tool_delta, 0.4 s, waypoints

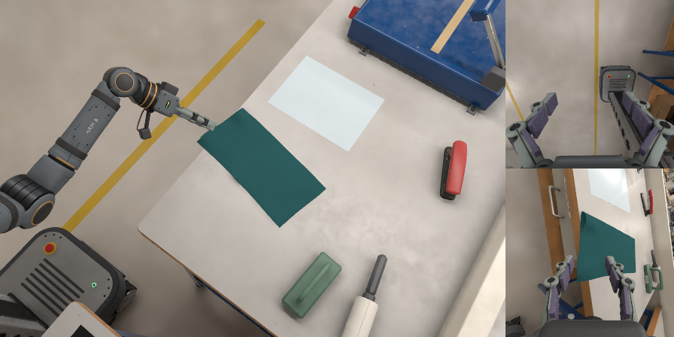R -113 929 548, 76 64 -7, 50 -66 -56, 56. L -780 756 715, 0 100 0, 81 0 -59, 106. Camera 975, 1 91 41, 100 -1 0

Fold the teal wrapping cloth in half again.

R482486531492500495500 L500501500500500500500
